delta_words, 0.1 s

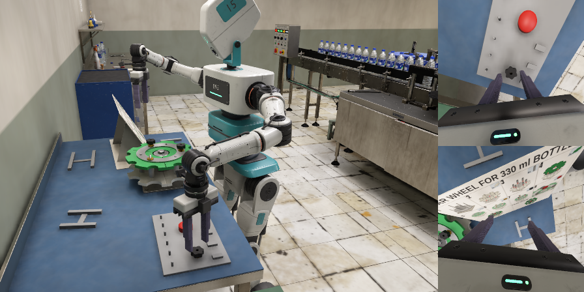R -387 441 1684, 0 100 0, 15 0 99, 98. L -60 637 832, 0 100 0, 71 0 70, 51. Base. Camera 699, 0 37 93, 100 -1 0

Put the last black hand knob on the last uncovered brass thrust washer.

R right 0 L down 3 B500500500
